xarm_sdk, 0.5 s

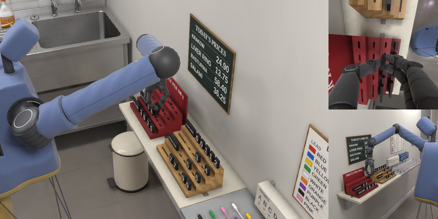R 721 -8 161, 8 -1 -100, -99 7 -8, 7, tips 0 -15 175, 15 14 177, -15 14 178. Base. Camera -110 -1680 1449, 38 72 -58, 89 -46 1
arm.set_servo_cartesian([720.5, -7.8, 160.5, -175.4, -0.3, -94.3])
arm.set_gripper_position(40)
arm.move_thumb(0.0, -15.5, 175.3)
arm.move_index(15.2, 14.3, 177.4)
arm.move_middle(-15.2, 14.3, 177.6)
base.move(0.0, 0.0, 0.0)

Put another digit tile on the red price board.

arm.set_servo_cartesian([720.7, 2.7, 125.0, -175.3, 0.0, -94.4])
arm.set_gripper_position(0)
arm.move_thumb(0.0, -5.9, 171.8)
arm.move_index(15.2, 4.3, 173.6)
arm.move_middle(-15.2, 4.3, 173.7)
base.move(0.1, 0.1, 0.0)
